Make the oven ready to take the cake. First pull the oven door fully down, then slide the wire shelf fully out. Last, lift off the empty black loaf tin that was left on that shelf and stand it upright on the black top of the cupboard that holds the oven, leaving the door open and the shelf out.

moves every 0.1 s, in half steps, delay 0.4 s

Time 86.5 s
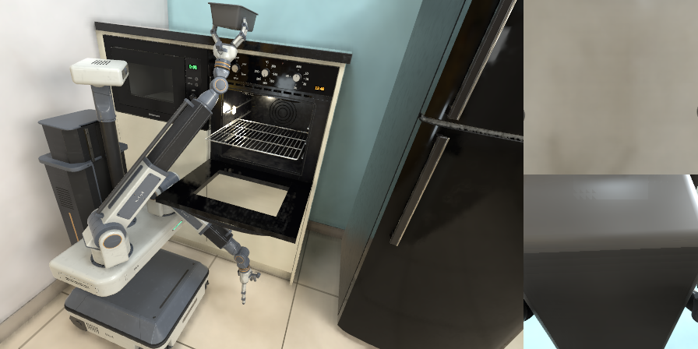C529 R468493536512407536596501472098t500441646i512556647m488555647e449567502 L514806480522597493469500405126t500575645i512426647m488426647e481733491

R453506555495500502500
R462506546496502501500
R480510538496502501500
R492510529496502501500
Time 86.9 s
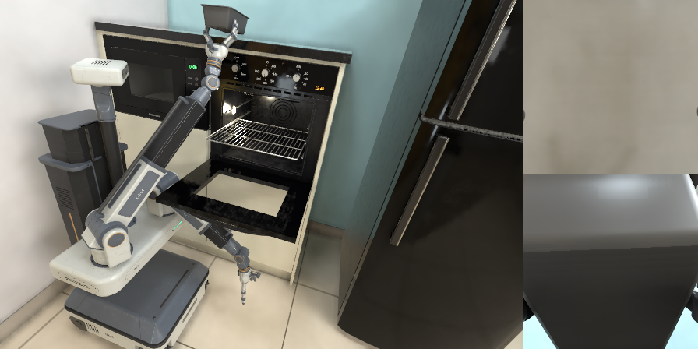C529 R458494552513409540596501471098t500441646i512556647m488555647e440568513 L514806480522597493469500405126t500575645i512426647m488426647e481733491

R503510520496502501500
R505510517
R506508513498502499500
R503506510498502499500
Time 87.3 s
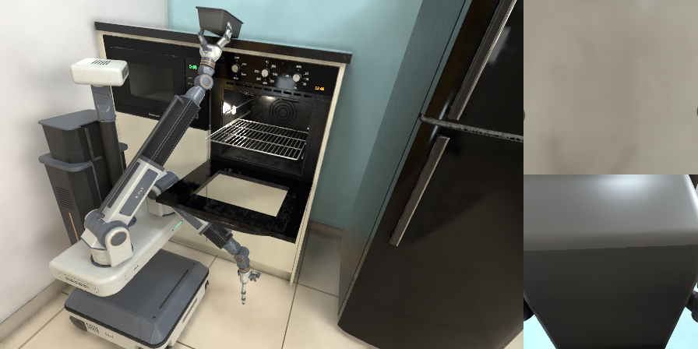C529 R452497561515411544595501470098t500441646i512556647m488555647e433569520 L514806480522597493469500405126t500575645i512426647m488426647e481733491

R502502505
hold
R498498499
hold
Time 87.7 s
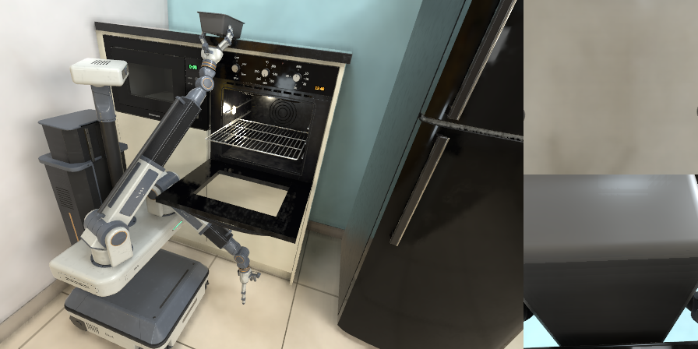C529 R453500565516412545595501469098t500441646i512556647m488554647e433571523 L514806480522597493469500405126t500575645i512426647m488426647e481733491

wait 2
R498500499
R498504499
R498504499
R498502499
R498500499
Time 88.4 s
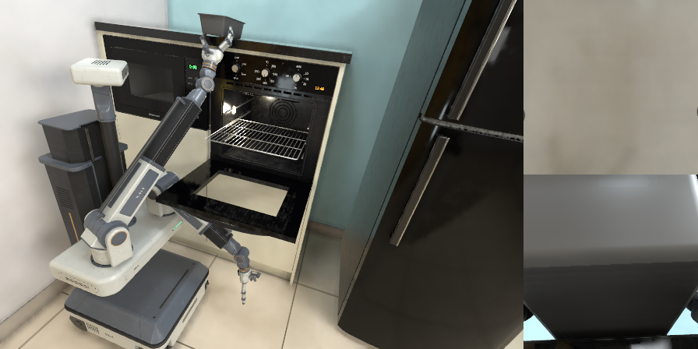C529 R454500565516412546595501468098t500441646i512556647m488554647e434571523 L514806480522597493469500405126t500575645i512426647m488426647e481733491

hold
R498498499
Ri500473500
R498500499497500501500t500526500i500480501m500479500
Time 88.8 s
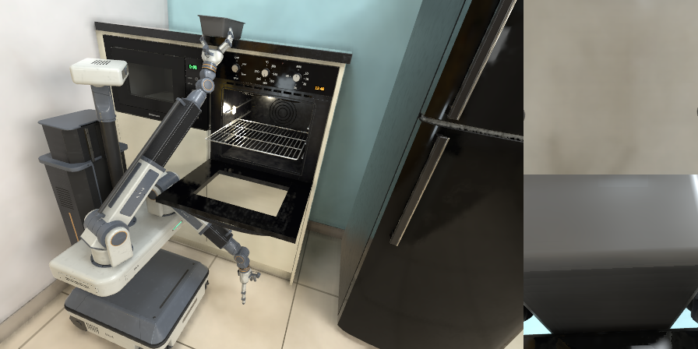C529 R454502565516412545595501468098t500441646i512556647m488554647e434572523 L514806480522597493469500405126t500575645i512426647m488426647e481733491

Rt500509501i500493501m500493501
Rt500499500i500501500m500501500
Rt500498500i500502500m500502500
Rt500497500i500503500m500503500
Rt500496500i500504500m500504500
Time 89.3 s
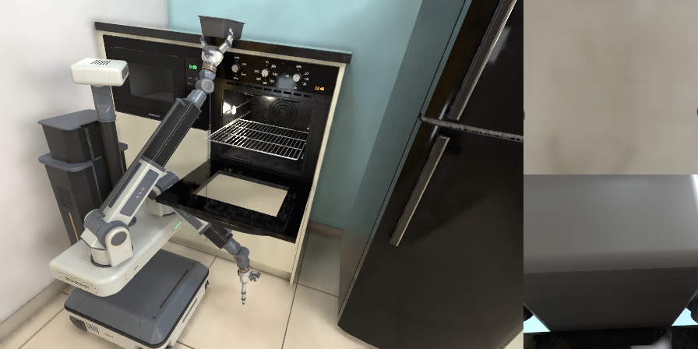C529 R454502565516413546595501469098t500441646i512557647m488555647e433573523 L514806480522597493469500405126t500575645i512426647m488426647e481733491

Rt500490500i500511500m500511500
Rt500487500i500514500m500515500
Rt500491500
hold
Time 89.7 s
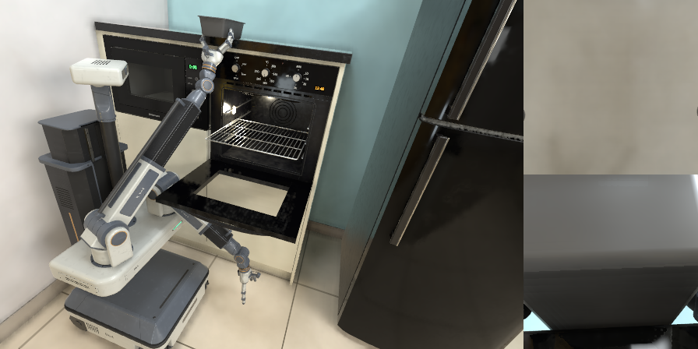C529 R454502565516413546595501468105t500437646i512560647m488558647e433573523 L514806480522597493469500405126t500575645i512426647m488426647e481733491

Rm500502500
hold
hold
R495500485503500497500
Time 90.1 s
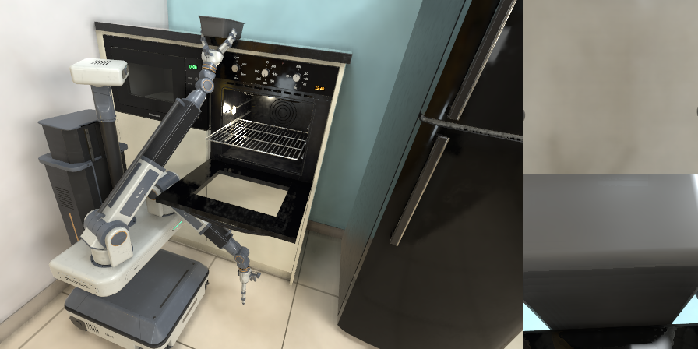C529 R454502565516413546595501468126t500424646i512574646m488573647e433573523 L514806480522597493469500405126t500575645i512426647m488426647e481733491

R489502471506500494500
R483502453509500493500
R478500443510500491500
R477498434512500489500
R477496434513500488500
R478492441512500489500
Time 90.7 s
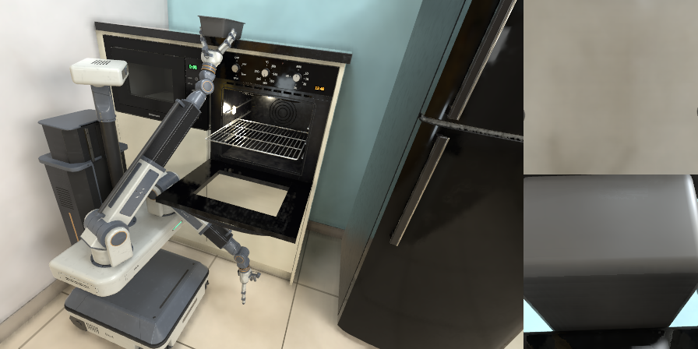C529 R453503562515412545595500468126t500424646i512574647m488574647e433574521 L514806480522597493469500405126t500575645i512426647m488426647e481733491

R483490452510500491500
R489492473
R493496489
hold
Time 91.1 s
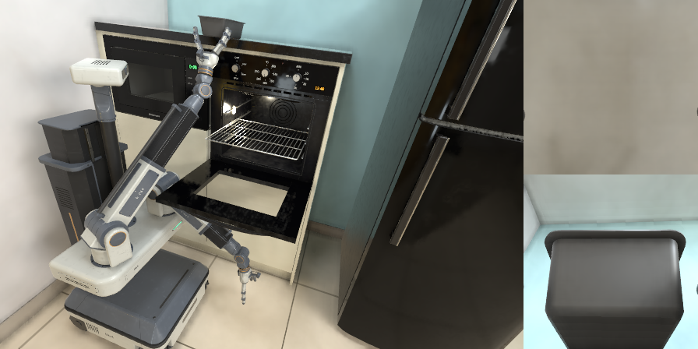C529 R448503550508408538595495468126t500424646i512574647m488574647e432577513 L514806480522597493469500405126t500575645i512426647m488426647e481733491

hold
R493496502t500505500i500495500m500495500
R485496505t500513500i500488500m500488500
R476494507501498498500i500488500
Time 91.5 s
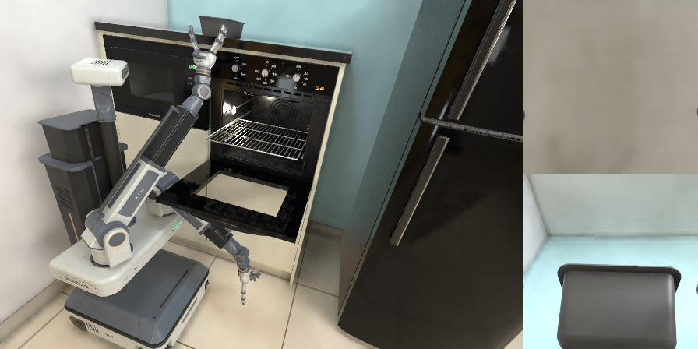C529 R446501543504406534594493468126t500424646i512574647m488574647e432577510 L514806480522597493469500405126t500575645i512426647m488426647e481733491

R474494508t500510499i500489499m500490499
R476496507t500507500i500489500m500490500
R478496507498500499500t500506500i500488500m500489500
R485496507t500505500i500488500m500489500
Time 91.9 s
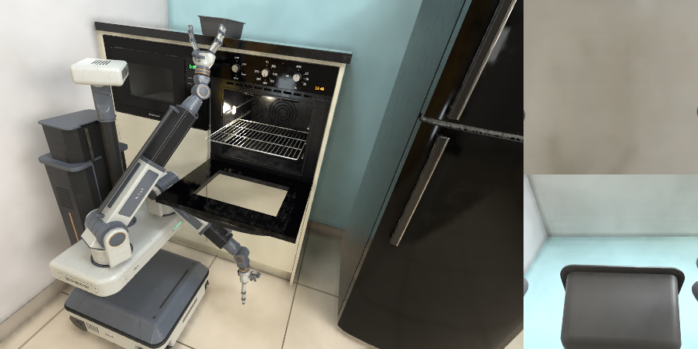C529 R444501544504406534594493468121t500430646i512568647m488568647e431577510 L514806480522597493469500405126t500575645i512426647m488426647e481733491

R490496509t500506500i500488500m500489500
R498498512498500499500t500507500i500488500m500489500
R500498517495500502500t500508500i500488500m500489500
R503496520494502504500t500509500i500495500m500488500
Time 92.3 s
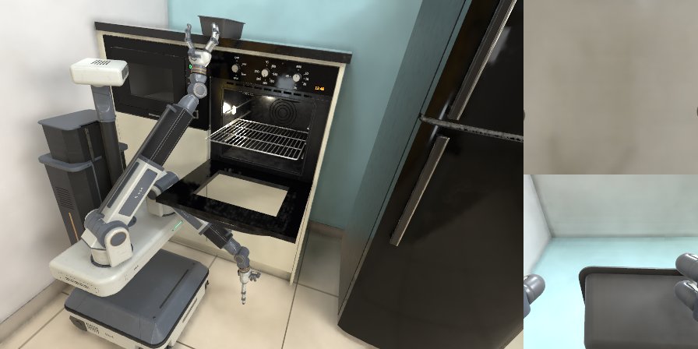C529 R440501545503406534595492469096t500442646i512554647m488555647e428576511 L514806480522597493469500405126t500575645i512426647m488426647e481733491

R505494523492502506500t500509500i500495500m500495500
R509494529490502505500t500509500i500496500m500495500
R509496533487502506500t500509500m500497500
R511496540485504505500t500502500i500497500m500496500
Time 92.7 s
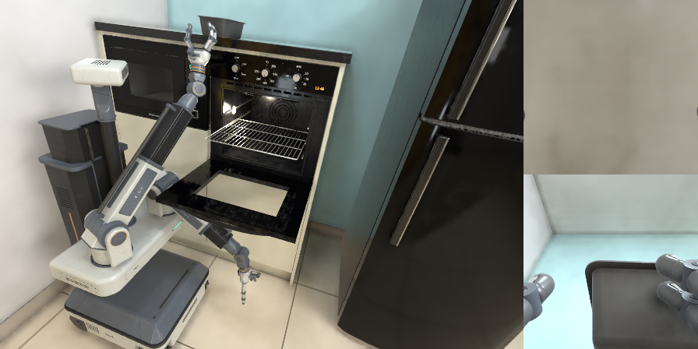C529 R439500548504407536595492469074t500449646i512539647m488542647e427575513 L514806480522597493469500405126t500575645i512426647m488426647e481733491

R511496542485504505500t500511498i500489498m500488498
R512496545485506505500t500521495i500483496m500482496
R512498543483506505500t500521494
R511498540484506503500t500495501i500508501m500509501
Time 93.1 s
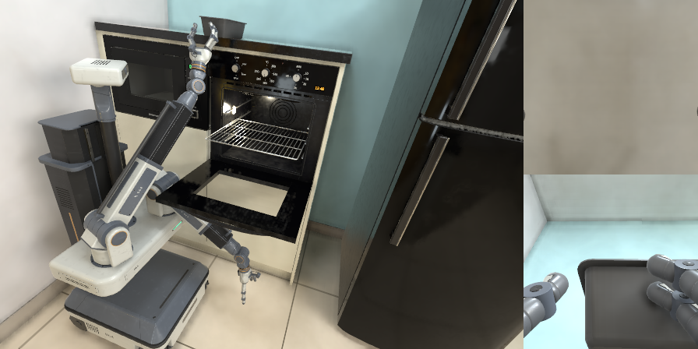C529 R441500554508409542594493468057t500460646i512534647m488535647e426573515 L514806480522597493469500405126t500575645i512426647m488426647e481733491

R509496535485506501500i500513503m500517503
R506496530487504500500m500519504
R505496523489504500500m500513501
R504500518491504501500
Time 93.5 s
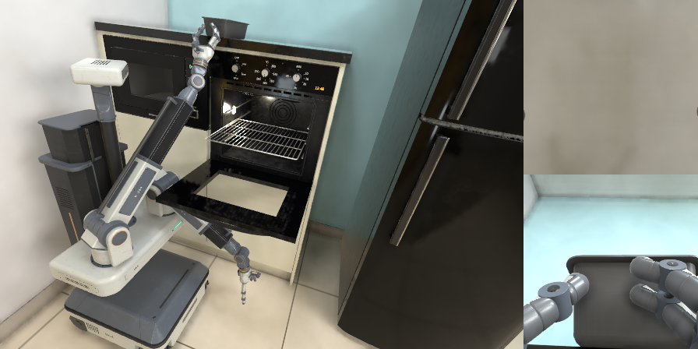C529 R444500564513415551593493465024t500479642i512520644m488520644e427570519 L514806480522597493469500405126t500575645i512426647m488426647e481733491

R502500511494502500500m500504500
R500500506m500501500
R500498500m500498500
R495496490504498499500m500496500
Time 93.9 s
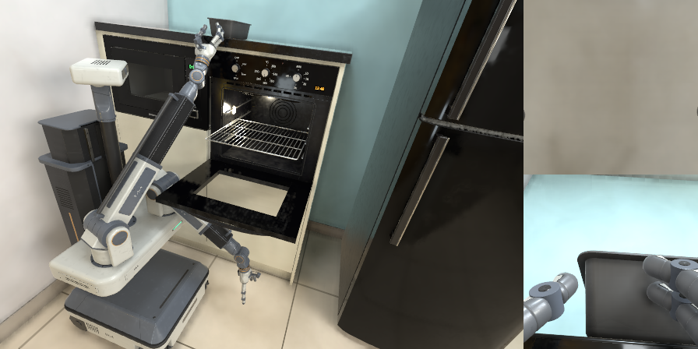C529 R446499570516420558592491462052t500466645i512532647m488537647e427566521 L514806480522597493469500405126t500575645i512426647m488426647e481733491

R492496476511496500500m500495500
R487498464515494499500m500495500
R486498457515492499500m500496500
R489498471511494500500
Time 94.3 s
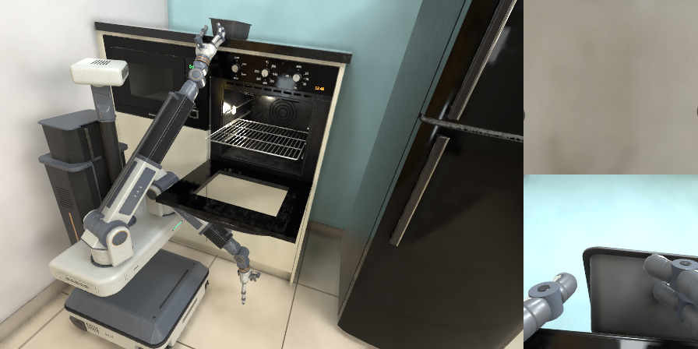C529 R446500572516422560592490462054t500466645i512533647m488540647e427566521 L514806480522597493469500405126t500575645i512426647m488426647e481733491

R494498487
hold
hold
R519504475503502499500t500491500i500509500m500508499
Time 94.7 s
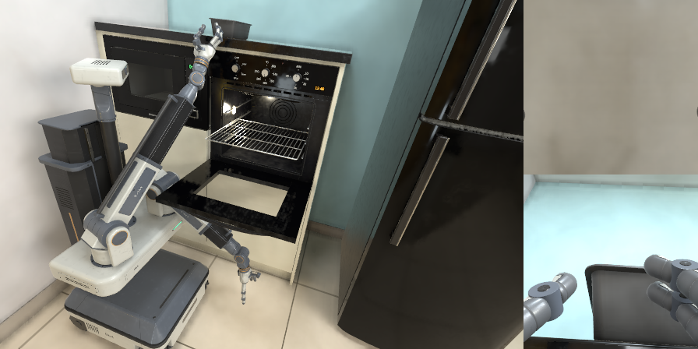C529 R444499565514417554593492465051t500466645i512533647m488535647e427569519 L514806480522597493469500405126t500575645i512426647m488426647e481733491

R539510450504502499500t500483500i500518500m500516499
R553516430506502500500t500476500i500524500m500523500
R555516424t500475500i500525500m500524500
R555518418504502499500t500477501i500525500m500526500
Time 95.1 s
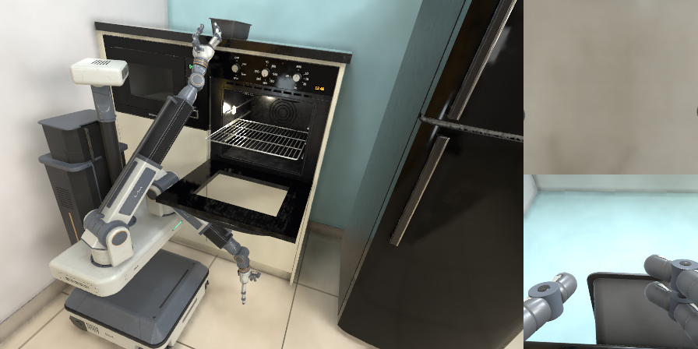C529 R444499564513416552594493465051t500466645i512533647m488534647e427569518 L514806480522597493469500405126t500575645i512426647m488426647e481733491

R551520416506502500500t500485500
R545520416t500493500i500510499
R540518417504500499500t500495499
R532514427504502499500t500497500i500501500
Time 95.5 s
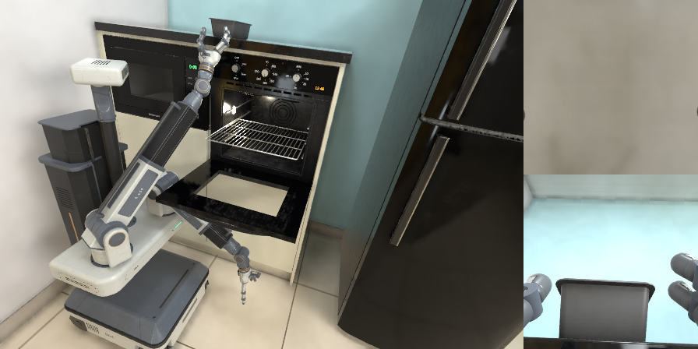C529 R454503551513414549593494464097t500442646i512556647m488556647e434573509 L514806480522597493469500405126t500575645i512426647m488426647e481733491

R524512443t500498500
R512506466
R505500487502500501500
hold
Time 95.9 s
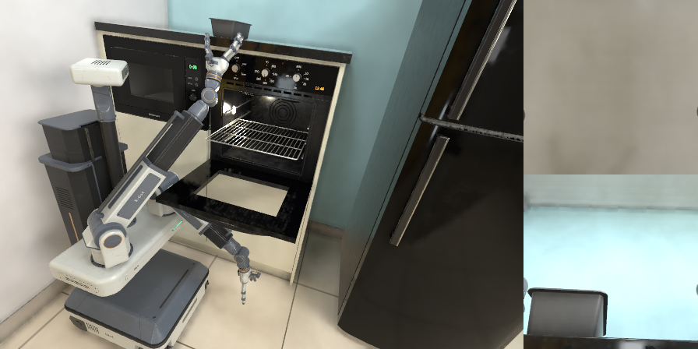C529 R463507534513413547593495463126t500427646i512574647m488574647e442579495 L514806480522597493469500405126t500575645i512426647m488426647e481733491

R497498501
L500500500
R498508499e500510500 L500508500e500512500
R498520499e502522501 L500520500e499524502
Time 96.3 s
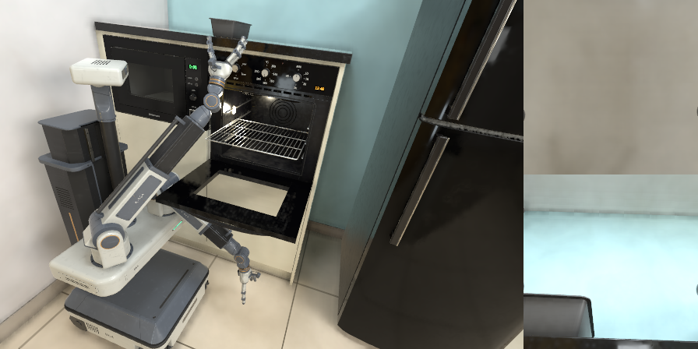C529 R467509526514412545593495463126t500424646i512574647m488574647e445581488 L514806480522597493469500405126t500575645i512426647m488426647e481733491

R498526499e499530502 L500526500e500528500
R498518499 L500518500
R498508499
hold
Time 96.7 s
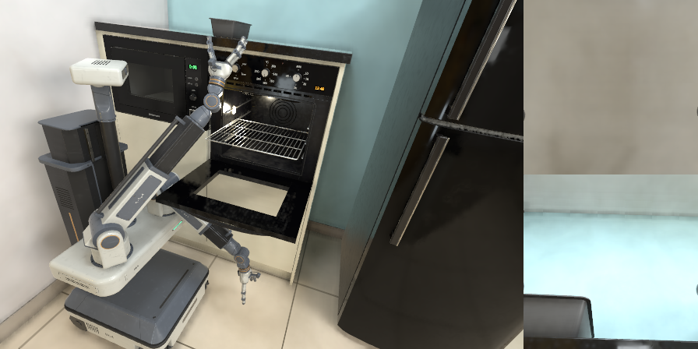C529 R467510526514412545593496463126t500424646i512574647m488574647e445582489 L514807480522597493469500405126t500575645i512426647m488426647e481734491

hold
hold
hold
hold
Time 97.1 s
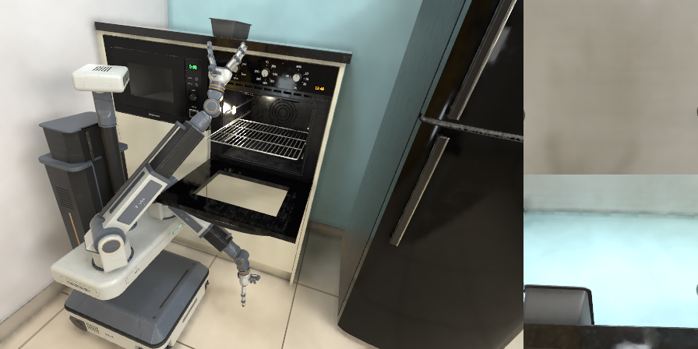C529 R467514526514412545593496463126t500424646i512574647m488574647e445586489 L514811480522597493469500405126t500575645i512426647m488426647e481738491

hold
hold
hold
hold
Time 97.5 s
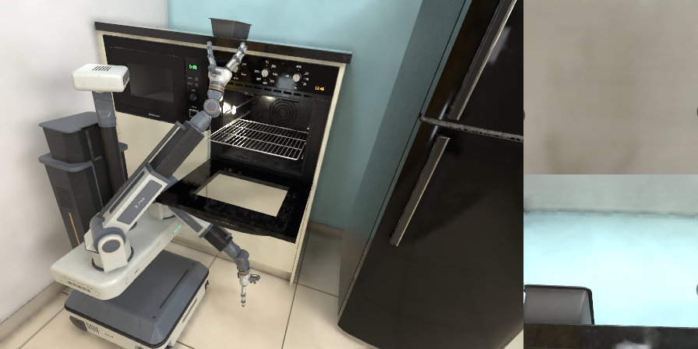C529 R467514526514412545593496463126t500424646i512574647m488574647e445586489 L514811480522597493469500405126t500575645i512426647m488426647e481738491

hold
hold
hold
hold
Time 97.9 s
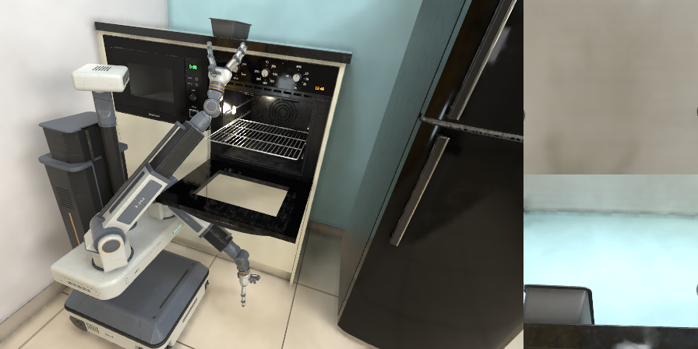C529 R467514526514412545593496463126t500424646i512574647m488574647e445586489 L514811480522597493469500405126t500575645i512426647m488426647e481738491

done
